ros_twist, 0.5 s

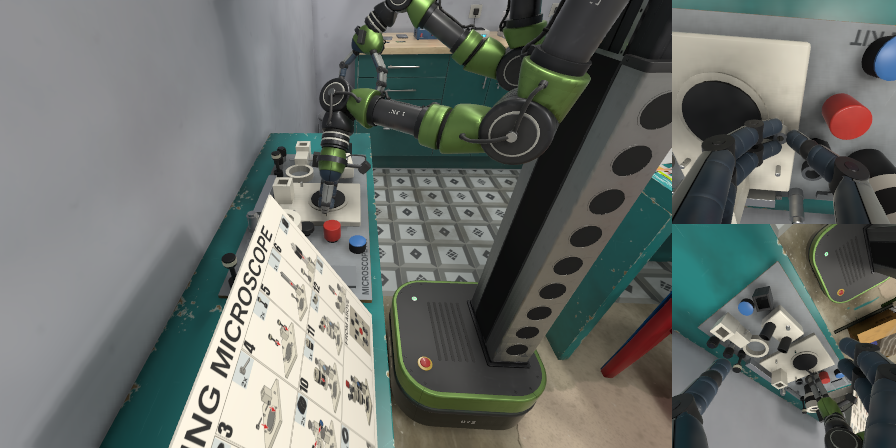R 390 -264 1024, 17 30 -94, -87 49 0, 109, tips 0 -64 145, 12 63 147, -12 63 147. L 465 69 842, 16 -3 -99, 1 100 -2, 3, tips 0 11 146, 12 -10 147, -12 -9 146. Base. Camera 394 696 1279, 6 -78 -62, -100 -6 -2

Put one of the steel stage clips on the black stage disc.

right_twist: {linear: {x: 0.000, y: 0.000, z: 0.000}, angular: {x: 0.00, y: 0.00, z: 0.00}}
right_gripper: {position: 0.110}
right_thumb: {thumb_x: 0.000, thumb_y: 0.000, thumb_z: 0.000}
right_index: {index_x: 0.000, index_y: 0.000, index_z: 0.000}
right_middle: {middle_x: 0.000, middle_y: 0.000, middle_z: 0.000}
left_twist: {linear: {x: 0.001, y: 0.000, z: -0.023}, angular: {x: -0.06, y: 0.03, z: 0.01}}
left_gripper: {position: 0.000}
left_thumb: {thumb_x: 0.000, thumb_y: 0.000, thumb_z: 0.000}
left_index: {index_x: 0.000, index_y: 0.000, index_z: 0.000}
left_middle: {middle_x: 0.000, middle_y: -0.003, middle_z: 0.002}
cmd_vel: {linear: {x: 0.000, y: 0.000}, angular: {z: 0.000}}
